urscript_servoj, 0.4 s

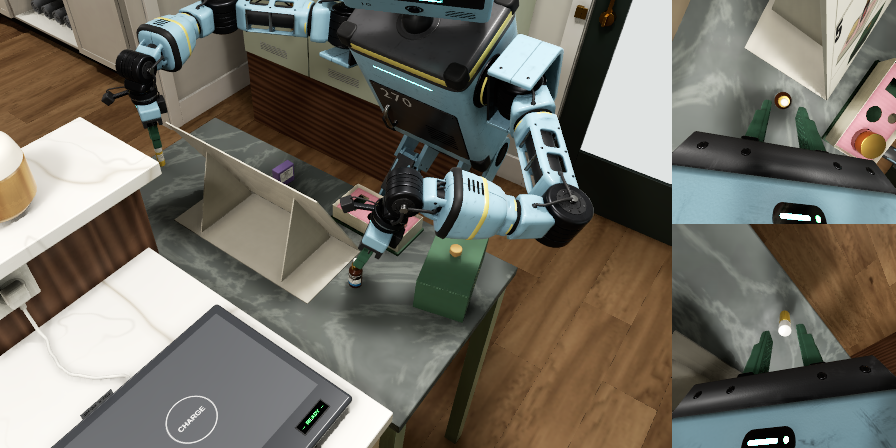R joints 130 62 -103 76 -84 86 -141, 561 -489 86, 0 0 -100, -43 -90 0, 35. L joints 103 47 -66 104 86 -83 -14, 542 181 96, 13 -33 -94, -93 -36 0, 35. Torso joints 357. Base. Camera 1226 692 1022, -54 -46 -70, -65 76 0
servoj([2.2675, 1.0748, -1.7978, 1.3199, -1.4738, 1.5082, -2.4612]) # right
rq_move(175) # right
servoj([1.8005, 0.8125, -1.1546, 1.8156, 1.5009, -1.4534, -0.2524]) # left
rq_move(173) # left
set_torso([0.357])
set_base([0.000, 0.000, 0.0000])

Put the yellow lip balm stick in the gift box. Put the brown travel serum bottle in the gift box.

servoj([2.2331, 1.0725, -1.8182, 1.3126, -1.4751, 1.4538, -2.4670]) # right
rq_move(182) # right
servoj([1.7666, 0.7900, -1.1822, 1.7991, 1.4577, -1.4085, -0.2532]) # left
rq_move(180) # left
